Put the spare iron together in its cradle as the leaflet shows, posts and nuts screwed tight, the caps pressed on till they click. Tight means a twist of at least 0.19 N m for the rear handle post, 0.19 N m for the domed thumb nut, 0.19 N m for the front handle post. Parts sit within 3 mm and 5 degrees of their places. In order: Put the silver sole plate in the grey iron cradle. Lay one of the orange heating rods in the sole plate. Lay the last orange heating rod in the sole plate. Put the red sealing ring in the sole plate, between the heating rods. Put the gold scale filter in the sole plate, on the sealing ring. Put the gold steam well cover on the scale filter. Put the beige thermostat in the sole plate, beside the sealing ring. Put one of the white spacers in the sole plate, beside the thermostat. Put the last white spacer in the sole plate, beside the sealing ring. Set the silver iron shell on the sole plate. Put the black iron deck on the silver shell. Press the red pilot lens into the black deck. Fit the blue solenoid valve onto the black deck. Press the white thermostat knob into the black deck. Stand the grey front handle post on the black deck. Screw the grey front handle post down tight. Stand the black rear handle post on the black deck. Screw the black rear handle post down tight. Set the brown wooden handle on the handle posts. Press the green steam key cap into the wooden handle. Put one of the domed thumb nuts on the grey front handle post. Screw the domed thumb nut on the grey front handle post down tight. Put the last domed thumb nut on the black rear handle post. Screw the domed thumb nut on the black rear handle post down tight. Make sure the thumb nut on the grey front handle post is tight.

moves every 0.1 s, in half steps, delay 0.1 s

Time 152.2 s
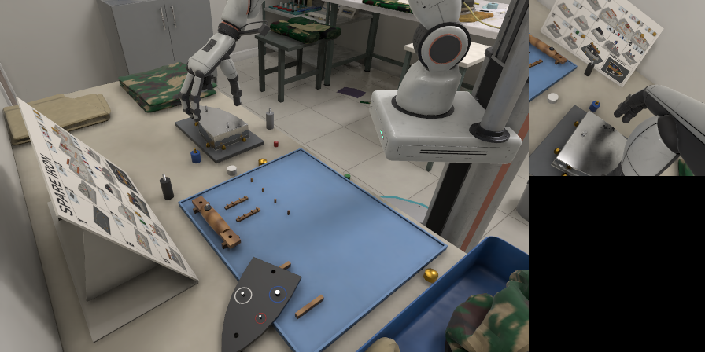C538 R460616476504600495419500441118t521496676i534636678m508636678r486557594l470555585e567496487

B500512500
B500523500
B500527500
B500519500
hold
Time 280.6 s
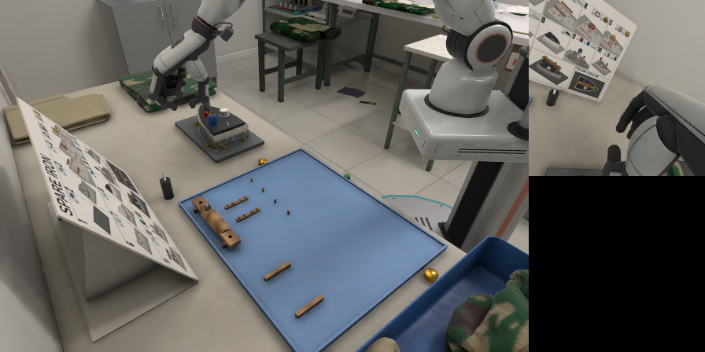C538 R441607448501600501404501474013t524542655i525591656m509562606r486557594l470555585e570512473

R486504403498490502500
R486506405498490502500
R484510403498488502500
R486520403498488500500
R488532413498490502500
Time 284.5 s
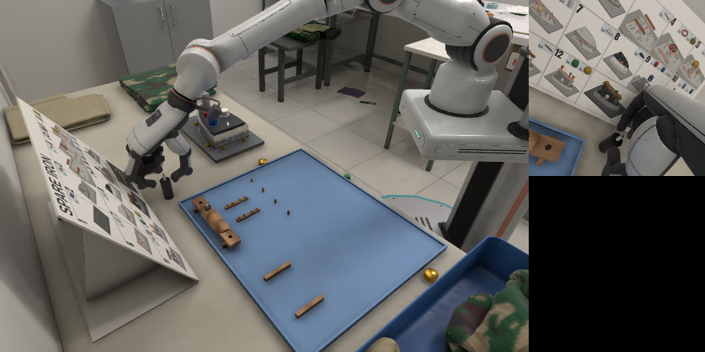C538 R435633408501600500410501457018t524539655i524594656m509562606r486557594l470555585e557536456

R502506500
R502502502
R502500502
hold
hold
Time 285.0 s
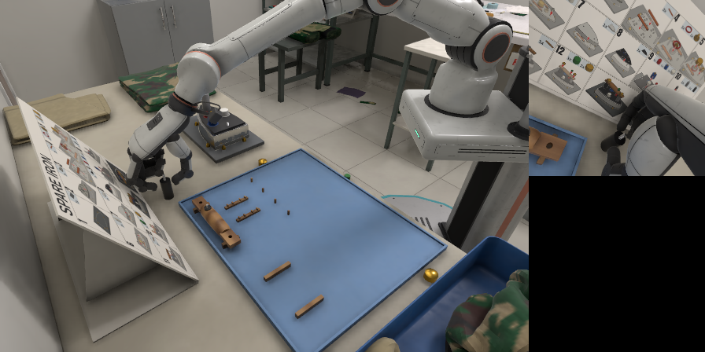C538 R435635408501600500410501457018t524539655i524594656m509562606r486557594l470555585e556537456

hold
Rt500507500i500495500
hold
Ri501495500
Ri501495500
Rt500496500i500499500
Rt500498499i500498499m500500499r500500499l500500499
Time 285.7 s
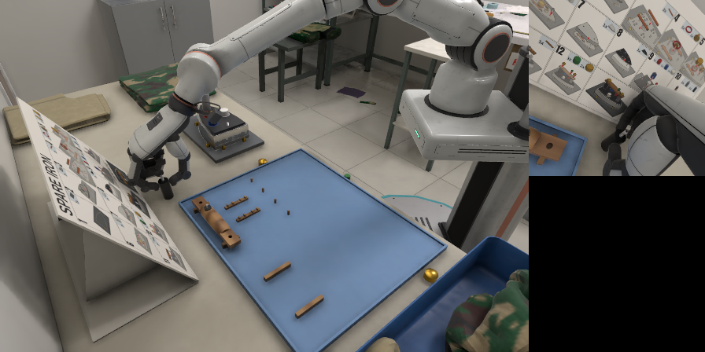C538 R435634408501600500410501457009t524545655i525588657m509562606r486557594l470555585e556537456

Rt500502498i500497498m500499495r500500496l500500496
Rt501507497i501493497l501501496
Rt501506498i501494498m500500495r500500496l501501496
Rm500500495r500500496l501501496
Rr500500496
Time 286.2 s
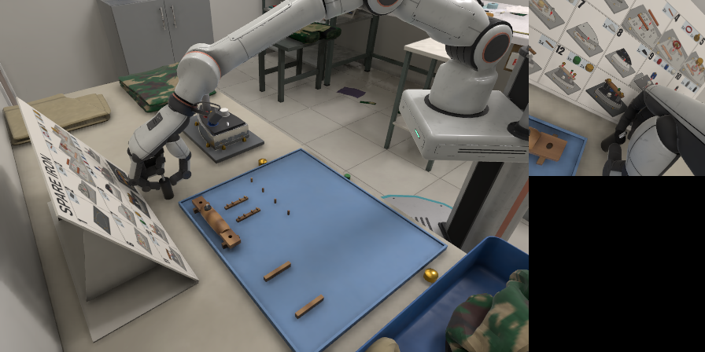C538 R435635408501600500410501457008t524545654i525586656m509562599r486557589l470556580e556537456

Ri501495498m500500496r500501496l500501497
Rt501506498m500500496r500501496l500501497
R504482504m500500496r500501496l500501497
R506458506500496502500m500500496r499501497l500501497
R513438523500486502500
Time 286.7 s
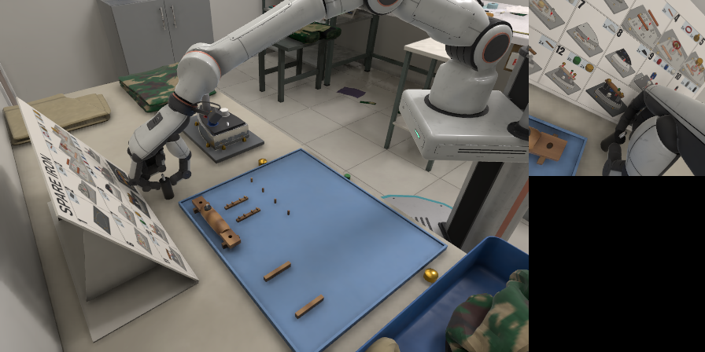C538 R435632408500600500410501456008t525545654i525586656m509562593r486558582l470558574e557534457

R528434547500474500500m500502498r499502498l500501498
R539438570498468498500
R547448580498464498500
R550458586498462498500t500505499m500501499r500502499
R550464588498464496500
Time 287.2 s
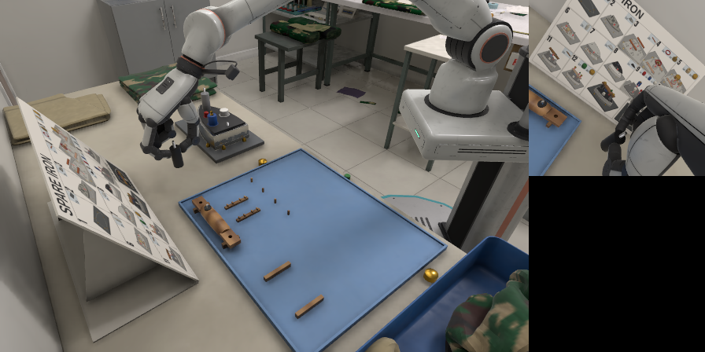C538 R444617424498600500425499434009t525545654i525586656m509564590r486560580l469559572e564520469

R550468590500464496500
R552470588500464496500
R552474590500464494500
R552476590500464494500
R552486590500464496500
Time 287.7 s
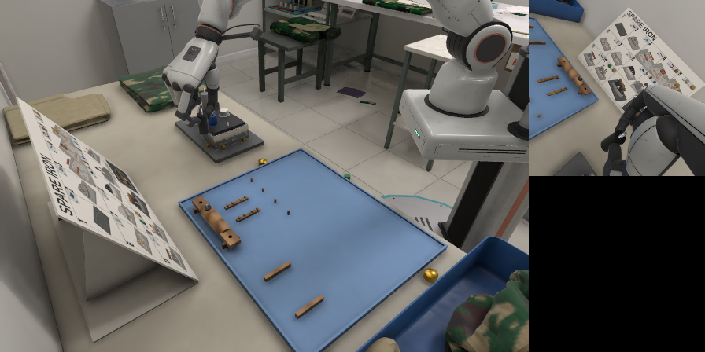C538 R457609447498600500451499413009t524545654i525586656m509564589r486561579l469559572e569513481

R552498586500466496500
R541516568500472494500
R522530539500482494500
R511530517500490494500
R506514504500496496500
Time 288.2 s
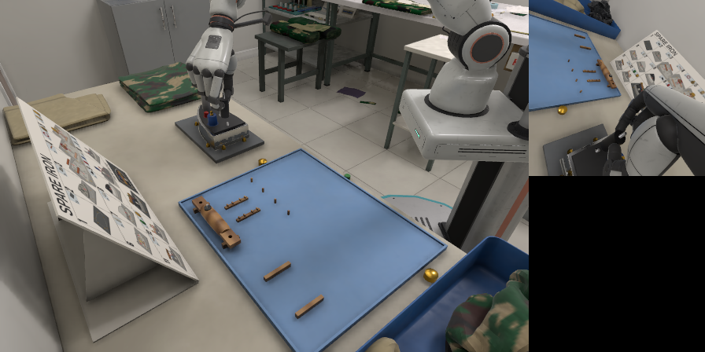C538 R467612464499600500474499403009t524545654i525586656m509564589r486561579l469559572e568515487

R504502502
hold
hold
hold
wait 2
R502498500
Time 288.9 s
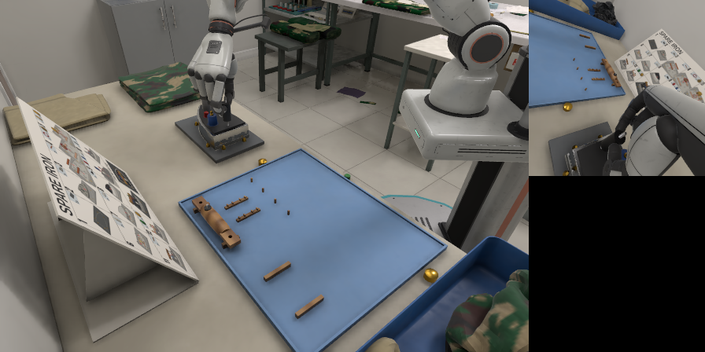C538 R467613464500600500475500403009t524545654i525586656m509564589r486561579l469559572e567515487

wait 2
R502502500
R504506500
R504508500
R502504500
R502502500
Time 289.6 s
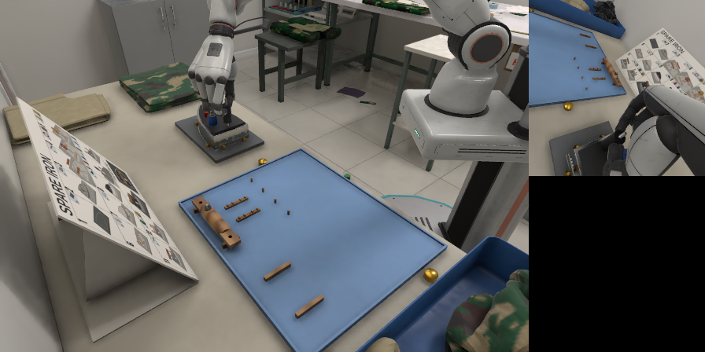C538 R468615464500600500475500403009t524545654i525586656m509564589r486561579l469559572e567516487

R502500500
R502500500
R502500500
R502502502
R502506502
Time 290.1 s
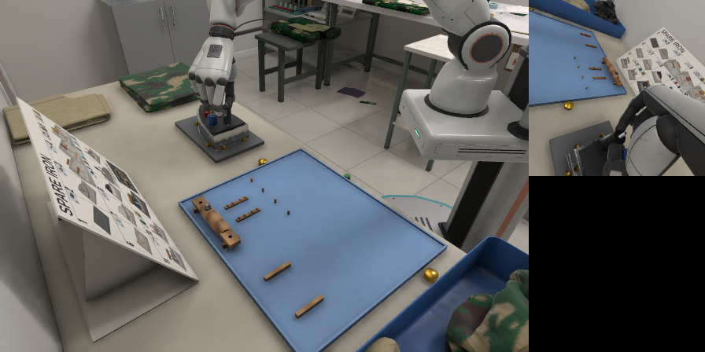C538 R468616464500600500475500403009t524545654i525586656m509564589r486561579l469559572e567516487

R502506500
R502502500
hold
hold
Rt502506497
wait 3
Rt501507498i501494498
Rt500500499i500500499m500500502r500499502l500499502
Rt500495500i500505500m500499504r500499503l500499503
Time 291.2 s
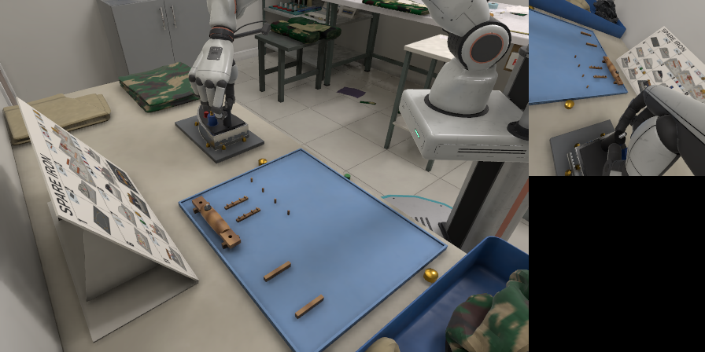C538 R467617464500600500475500403010t524544654i525586656m509564589r486561580l469559572e566516488

Rt497496500i503504500m500499504r500499504
Rt492499500i508502500m500500503l501500502
Rt487503500i512497500m500500503r500500502l501500502
Rt487506500i512494500r500500502
Rt493506500i507494500m500500502l501499502
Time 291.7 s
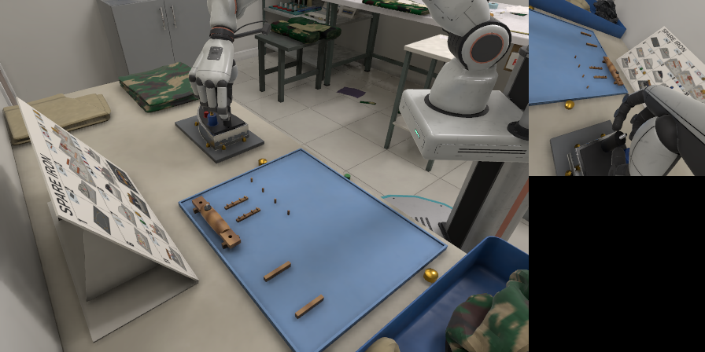C538 R468617464500600500475500403010t511544654i538587656m509563595r486560585l469558576e567516487

Rt500507499i500493499m500500502r500499502
Rt505509499i496492498
Rt506509498i495492497l500500501
Rt506505499i496495498m500500501r500500501
Rt507504498
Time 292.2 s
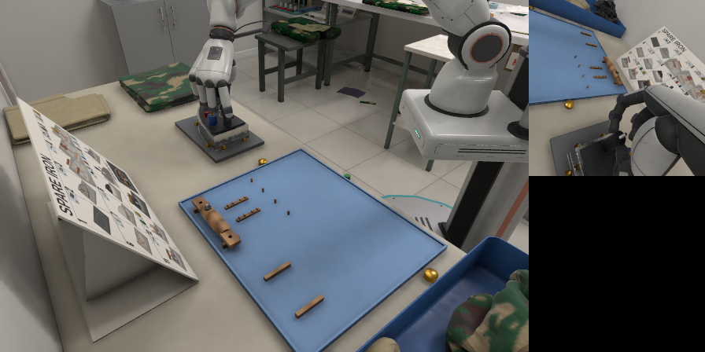C538 R468617464500600500475500403001t511550654i538581656m509563597r486559587l469557578e567516487

R500498500t508504498i495496497
Rt508504498i494496497
Rt509504497i494496497
Rt509505497i494496497
Rt509506497i495495497m500500501r500500501l501500501
